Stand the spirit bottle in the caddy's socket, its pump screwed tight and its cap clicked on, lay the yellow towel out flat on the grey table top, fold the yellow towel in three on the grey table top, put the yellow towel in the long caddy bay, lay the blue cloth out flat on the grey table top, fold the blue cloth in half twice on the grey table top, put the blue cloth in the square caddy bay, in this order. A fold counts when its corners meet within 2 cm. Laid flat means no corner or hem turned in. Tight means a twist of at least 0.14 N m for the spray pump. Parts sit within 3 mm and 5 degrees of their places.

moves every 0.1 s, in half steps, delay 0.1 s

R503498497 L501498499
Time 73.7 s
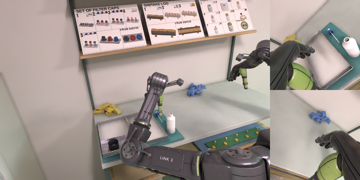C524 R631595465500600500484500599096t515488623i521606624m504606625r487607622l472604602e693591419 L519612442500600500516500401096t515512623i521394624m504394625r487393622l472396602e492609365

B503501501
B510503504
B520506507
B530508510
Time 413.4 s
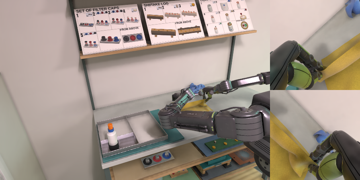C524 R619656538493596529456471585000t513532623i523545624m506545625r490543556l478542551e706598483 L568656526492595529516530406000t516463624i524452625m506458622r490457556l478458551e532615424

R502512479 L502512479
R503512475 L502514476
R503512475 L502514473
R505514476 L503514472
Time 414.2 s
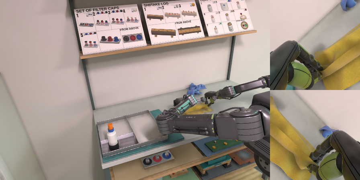C524 R620662529493596529456471585000t513532623i523545624m506545625r490543556l478542551e708602482 L568662516492595530516530406000t516463624i524452625m506458622r490457556l478458551e528618418

R503506486 L502508484
R503502492
R501500496 L501500496
hold
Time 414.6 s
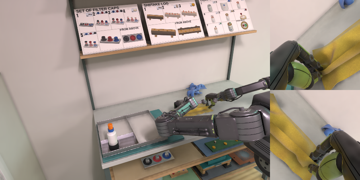C524 R621664526493596529456471585000t513532623i523545624m506545625r490543556l478542551e709603482 L568664513492595529516530406000t516463624i524452625m506458622r490457556l478458551e527619416

hold
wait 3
R502498493501498501500 L503498492500498500500
R503498489 L503498486
R503500486500498500500 L503500483
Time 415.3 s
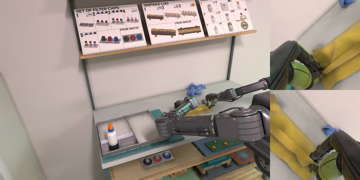C524 R620664525493595529455471584000t513532623i523545624m506545625r490543556l478542551e709603482 L569664512492595529517530406000t516463624i524452625m506458622r490457556l478458551e527620416

R503500486 L503500483500498500500
R503500486500498500500 L503500483
R504500487 L503498483500498500500
R503500492
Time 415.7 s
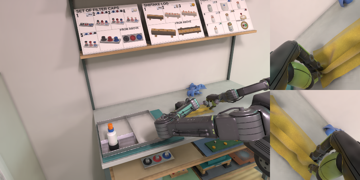C524 R621665522492595529454471584000t513532623i523545624m506545625r490543556l478542551e710604481 L569665509492595529518530406000t516463624i524452625m506458622r490457556l478458551e526620414

hold
hold
hold
hold
R501492504 L500492503e500490508
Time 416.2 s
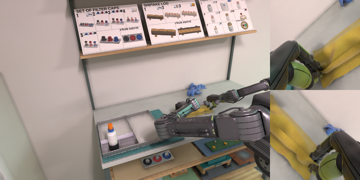C524 R621665522493595529454471584000t513532623i523545624m506545625r490543556l478542551e710604481 L569665508492595529518530406000t516463624i524452625m506458622r490457556l478458551e526621414

R500486511497500500500e497484503 L498486510
R497478520 L495478518499500501500
R494470523 L495472524497500500500
R494468525497500500500 L495468527
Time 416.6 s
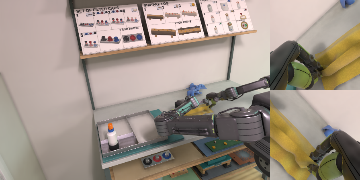C524 R620662525493596528454472584000t513532623i523545624m506545625r490543556l478542551e710601482 L569662511491596528518529406000t516463624i524452625m506458622r490457556l478458551e526618416

R494464528496500499500 L494464531497502500500
R492462530 L494462531496502499500
R492462530497500500500 L494462531496500499500
R494464531494500500500 L495464532496500499500
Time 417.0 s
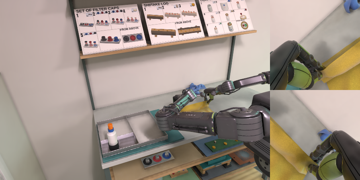C524 R619655531493597525454475585000t513531623i523545624m506545625r490543556l478542551e707597483 L567655518493596525518526405000t516463624i524452625m506458622r490457556l478458551e528614420

R495464530496502499500 L495462532496500499500
R494464528496502499500 L497462531496500499500
R495462527496500499500 L495462527496500499500
R497462523494500500500 L497462523496502499500
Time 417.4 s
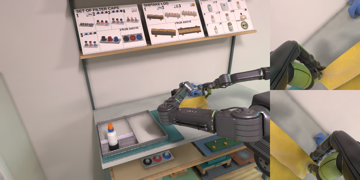C524 R617648538495598521454478586000t513531623i523545624m506545625r490543556l478542551e704592483 L566647525494597522518523404000t516463624i524452625m506458622r490457556l478458551e531610425

R498462516494500500500 L497464517494502500500
R500468508496500499500 L500470511
R501476504 L500476506497500500500
R501488501 L501486501
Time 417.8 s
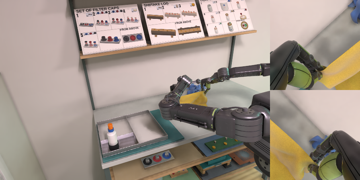C524 R617641541495598518454482587000t513531623i523545624m506545625r490543556l478542551e702588483 L565641529494598518517519403000t516463624i524452625m506458622r490457556l478458551e533605429

hold
R501498499
hold
hold
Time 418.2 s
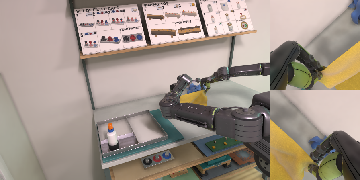C524 R617640542495598518454482587000t513531623i523545624m506545625r490543556l478542551e702587483 L565640529495598518517518403000t516463624i524452625m506458622r490457556l478458551e534604430

hold
L500498497
R503498497
R503498497499500499500 L500498497
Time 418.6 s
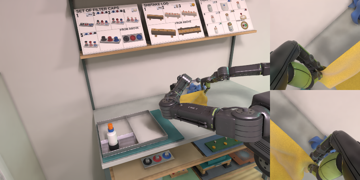C524 R617640542495598518454482587000t513531623i523545624m506545625r490543556l478542551e702587483 L565640529495598518517519403000t516463624i524452625m506458622r490457556l478458551e534605430

hold
hold
hold
hold
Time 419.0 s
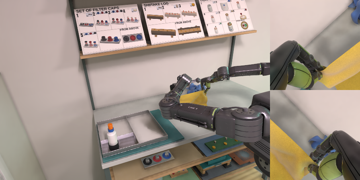C524 R617640542496598517454483587000t513531623i523545624m506545625r490543556l478542551e702587483 L565640529495598518517519403000t516463624i524452625m506458622r490457556l478458551e534605430

hold
hold
hold
hold
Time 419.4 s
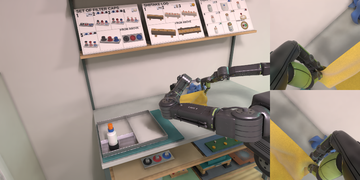C524 R617640542496598517454483587000t513531623i523545624m506545625r490543556l478542551e702587483 L565640529495598518517519403000t516463624i524452625m506458622r490457556l478458551e534605430

hold
hold
hold
hold
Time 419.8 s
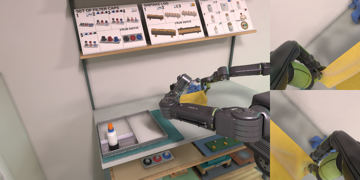C524 R617640542496598517454483587000t513531623i523545624m506545625r490543556l478542551e702587483 L565640529495598518517519403000t516463624i524452625m506458622r490457556l478458551e534605430

hold
hold
hold
hold
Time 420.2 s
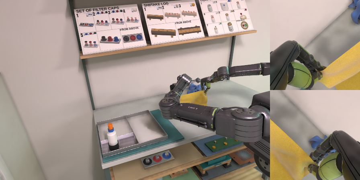C524 R617640542496598517454483587000t513531623i523545624m506545625r490543556l478542551e702587483 L565640529495598518517519403000t516463624i524452625m506458622r490457556l478458551e534605430

hold
hold
hold
hold
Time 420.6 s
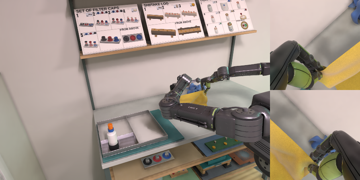C524 R617640542496598517454483587000t513531623i523545624m506545625r490543556l478542551e702587483 L565640529495598518517519403000t516463624i524452625m506458622r490457556l478458551e534605430

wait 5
R500504500503500503500 L501502496496498499500
R500510500507498504500 L501508496493498498500
R501516501511496503500 L501512496490496498500e510494510
R503520503513496502500 L500516497489494497500
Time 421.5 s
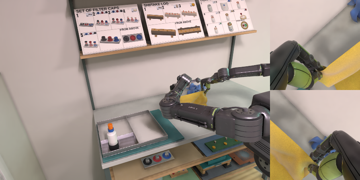C524 R617642542494598521454479586000t513531623i523545624m506545625r490543556l478542551e702588483 L565642529495599514518515403000t516463624i524452625m506458622r490457556l478458551e534605430

R501520501511496503500 L501516499492496497500
R500518500510496504500 L501518499493498498500
R500516500508498503500 L501516499496498499500
R500514500 L500512500
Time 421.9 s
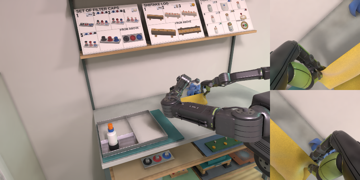C524 R617646543492596528452471583000t513531623i523545624m506545625r490543556l478542551e704592483 L566646528497600508521508403000t516463624i524452625m506458622r490457556l478458551e536604432

R501508499503500500500
L500500497
hold
hold
hold
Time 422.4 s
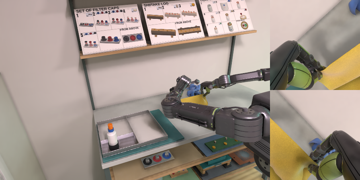C524 R617648543491595530452470582000t513531623i523545624m506545625r490543556l478542551e704594483 L566647529497600508522508403000t516463624i524452625m506458622r490457556l478458551e537605432

R500490500 L499492501
R499484504 L499484504501500501500
R497478508497500500500 L497478508504502501500
R496476510 L496478513
R497478514497502500500 L494480517504502501500
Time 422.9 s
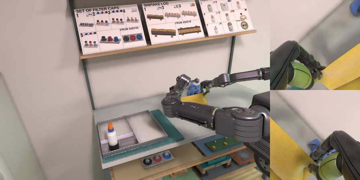C524 R616646545491595529452471583000t513531623i523545624m506545625r490543556l478542551e704592483 L565645530496600509521509403000t516463624i524452625m506458622r490457556l478458551e537604433

R497482517496502499500 L494482520504502501500
R495486521499502499500 L493488524504502501500
R494490525500502500500 L495490527506500500500
R494496525 L495494527506500500500
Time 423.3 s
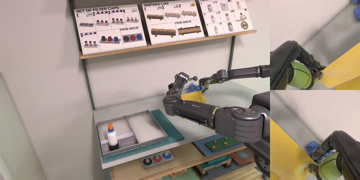C524 R615642549493596527453473584000t513531623i523545624m506545625r490543556l478542551e700590483 L563642535496599511520512403000t516463624i524452625m506458622r490457556l478458551e539603435

R495498524 L494498525504502501500
R495508521 L497508523
R497518517 L497518517
R500522508 L498522507
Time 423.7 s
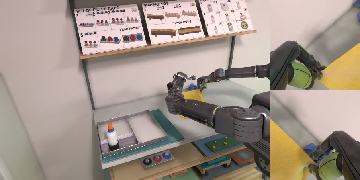C524 R614643555493596527453473584000t513531623i523545624m506545625r490543556l478542551e696591484 L562642541495599514519515403000t516463624i524452625m506458622r490457556l478458551e543603438

R500520497500502500500 L499518499
R503516492 L499514493
R502512490 L500510492
R502506493
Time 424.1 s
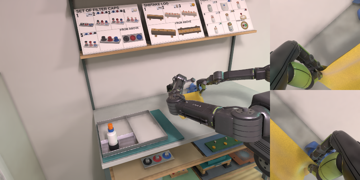C524 R613648555493596526454473585000t513531623i523545624m506545625r490543556l478542551e695594484 L562647542495599514519515403000t516463624i524452625m506458622r490457556l478458551e544606438

hold
hold
L503498497500502500500
hold
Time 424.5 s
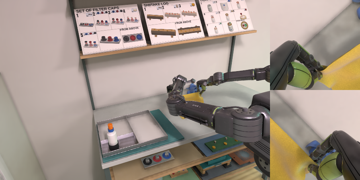C524 R614649555493596527454473585000t513531623i523545624m506545625r490543556l478542551e695594484 L562647542495599514519515403000t516463624i524452625m506458622r490457556l478458551e544606438

hold
hold
R503490497 L499492496503500500500
R503484497 L500484494e496490499
R501480496 L502478493504498501500
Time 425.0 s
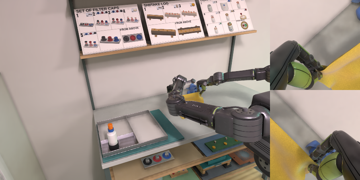C524 R614648555493596527454473585000t513531623i523545624m506545625r490543556l478542551e695594484 L562647542495599515518515403000t516463624i524452625m506458622r490457556l478458551e543606437

R503478492 L502476490504498501500
R503480486 L502480484
R505486482 L503482480501500501500
R506492477 L507488476
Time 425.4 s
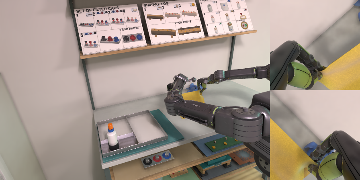C524 R614644553493596527454473585000t513531623i523545624m506545625r490543556l478542551e696592484 L562643540495598517519518403000t516463624i524452625m506458622r490457556l478458551e541604436

R506492475500498500500 L508492473
R506496475 L509496472
R507498476 L508498473
R506500480 L506500480500498500500
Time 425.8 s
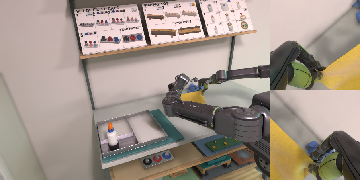C524 R615643549493596527453473584000t513531623i523545624m506545625r490543556l478542551e700591484 L564641535494598518519518404000t516463624i524452625m506458622r490457556l478458551e537604433

R504500485 L504500485
hold
L501500496
hold
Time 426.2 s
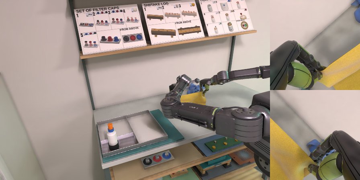C524 R616644546493596527453473584000t513531623i523545624m506545625r490543556l478542551e702591483 L564642532494598518520518404000t516463624i524452625m506458622r490457556l478458551e536605431

hold
hold
hold
hold
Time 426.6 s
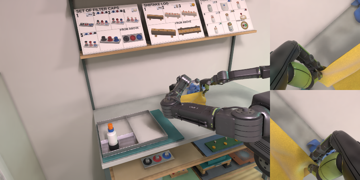C524 R616644546493596527453473584000t513531623i523545624m506545625r490543556l478542551e702591483 L564642532494598517520518404000t516463624i524452625m506458622r490457556l478458551e536605432

hold
hold
R501498496
R503502494 L502502493
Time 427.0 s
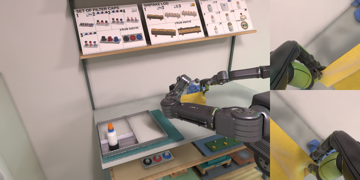C524 R616644546493596527453473584000t513531623i523545624m506545625r490543556l478542551e702591483 L564642532494598517520518404000t516463624i524452625m506458622r490457556l478458551e536605432

R503506492 L503506489
R502510487500498500500 L503510486
R502514484 L503512483501498499500
R503516483503498500500 L503514480
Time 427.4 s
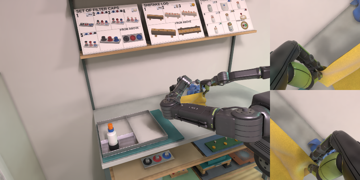C524 R616645544493596526453473584000t513531623i523545624m506545625r490543556l478542551e702592483 L565644530494598518520518404000t516463624i524452625m506458622r490457556l478458551e535606431

R505516482 L502514482503500500500
R505514482501500501500 L503516483
R503512483501502501500e501504499 L503516483504500501500e492506491
R503510486 L503512486
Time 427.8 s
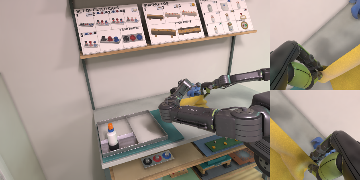C524 R616649541492596528452472583000t513531623i523545624m506545625r490543556l478542551e704594483 L565647527494598519520520404000t516463624i524452625m506458622r490457556l478458551e533608428

R502508490 L502506487
R503502494
R501500496
hold
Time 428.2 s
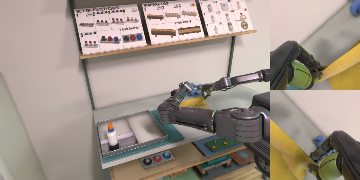C524 R617651539492596528453471584000t513531623i523545624m506545625r490543556l478542551e705594483 L565650525494598521520522404000t516463624i524452625m506458622r490457556l478458551e531609426

hold
R502498493 L501498496501502501500
R503498486500502500500 L502498493501504501500
R503498480500506500500 L500500489503506500500
R503498477503508500500 L502500487503506500500
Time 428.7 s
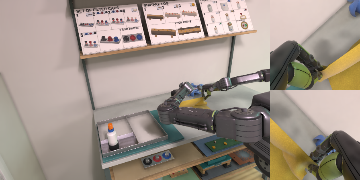C524 R617651538492596528453472584000t513531623i523545624m506545625r490543556l478542551e705594483 L566650524493598521519522404000t516463624i524452625m506458622r490457556l478458551e531609426

R503498475501506499500 L502500487503506500500
R505498476500506500500 L502500487501506501500
R505498476500506500500 L502498487501508501500
R506500475500506500500 L502498487503508500500
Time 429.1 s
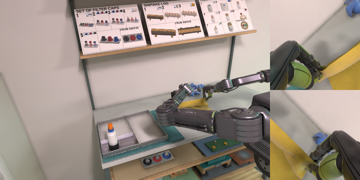C524 R618651533494595529458471586000t513531623i523545624m506545625r490543556l478542551e705595483 L566650522494597523515524404000t516463624i524452625m506458622r490457556l478458551e529610423

R506500477500506500500 L500500489503506500500
R503500483 L500500492
R502498490500502500500 L501500496500502500500
R501498496
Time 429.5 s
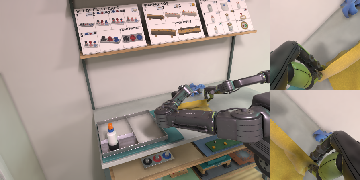C524 R618652529495595530461471587000t513531623i523545624m506545625r490543556l478542551e706595483 L566650520495597525510525404000t516463624i524452625m506458622r490457556l478458551e527610421

hold
L500496497
hold
hold
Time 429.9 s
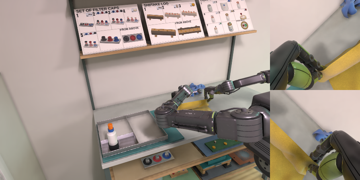C524 R618652529495595530462471588000t513531623i523545624m506545625r490543556l478542551e706595483 L566651520495597525510525404000t516463624i524452625m506458622r490457556l478458551e527610421

hold
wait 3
R500494503 L501494501
R500490508500498500500 L501492504497498500500
R498488516500496500500 L501488507497496500500
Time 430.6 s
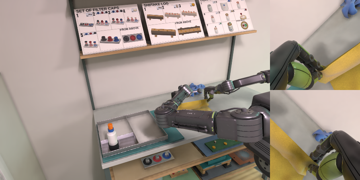C524 R618651529495595530461471587000t513531623i523545624m506545625r490543556l478542551e705595483 L566650520495597524510525404000t516463624i524452625m506458622r490457556l478458551e527610421

R500486520500496500500 L501486510496496499500
R497482523500494500500 L500484511496494499500
R497480525500494500500 L500482514494494500500
R498480527500494500500 L500482517494494500500
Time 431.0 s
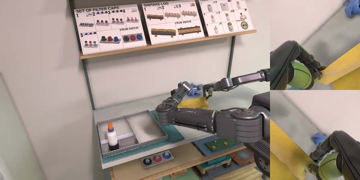C524 R617648534494596529458471586000t513531623i523545624m506545625r490543556l478542551e705593483 L565648523495598521514521403000t516463624i524452625m506458622r490457556l478458551e529608424

R498482527500494500500 L498484518494494500500
R495482527499494501500 L498484518494494500500
R495482527 L497480520493496498500
R495480527500496500500 L497480523494496497500
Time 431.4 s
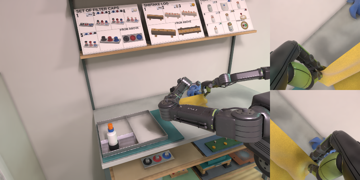C524 R616645540493596528454472584000t513531623i523545624m506545625r490543556l478542551e704592483 L565644527494599516518516403000t516463624i524452625m506458622r490457556l478458551e533606428

R495482527500496500500 L495482524494496497500
R494486528 L495486524493498498500
R495492530497498500500 L495490524493498498500
R494494534497496500500 L495494527493496498500
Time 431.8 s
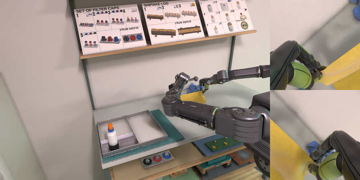C524 R615642547492596527453473584000t513531623i523545624m506545625r490543556l478542551e701590483 L564642533496599510521511403000t516463624i524452625m506458622r490457556l478458551e537603433

R492498532496496499500 L497496525492496497500
R497504517493496498500 L498498510492496497500
R501506496493496498500 L502502493492496497500
R506504480496498499500 L506504480493498498500e501494501
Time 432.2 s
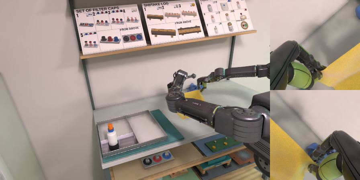C524 R614643552493597522450477583000t513531623i523545624m506545624r490543556l478542551e697590484 L563642537498600504524504403000t516463624i524452625m506458623r490457556l478458551e543601438

R507502476 L509506475493498498500
R507500479499500499500 L507504476493498498500
R506502483 L505504482
R503498489 L502498490
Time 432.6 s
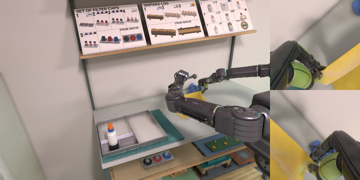C524 R615644548494598521449479583000t513531623i523545624m506545624r490543556l478542551e699589484 L565643532499600498525498403000t516463624i524452625m506458623r490457556l478458551e543601437

L500498494499500499500
hold
hold
hold
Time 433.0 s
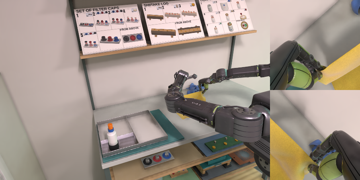C524 R615644547494598520449479583000t513531623i523545624m506545624r490543556l478542551e700589483 L565643531500600497525498403000t516463624i524452625m506458623r490457556l478458551e542601437

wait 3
R501496499 L501496499
R501486501 L501488499504500501500
R500476503 L500476500508502503500
R500464503 L500464503513502504500
R501454504 L500456506515500504500
